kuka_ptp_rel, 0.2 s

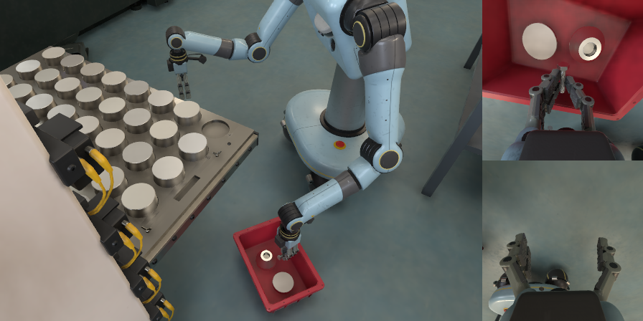R joints 55 0 84 0 -110 0, 628 -241 355, 0 0 -100, 0 -100 0, 104. L joints 17 25 74 26 -65 15, 380 441 97, -1 2 -100, 37 -93 -3, 9. Torso joints 5. Camera 652 953 1204, -15 -66 -74, -97 22 -1

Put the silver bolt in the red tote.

L: PTP_REL {A1 2.14, A2 -1.62, A3 -5.77, A4 -0.87, A5 3.36, A6 -2.07}
L: GRIP(4.3)
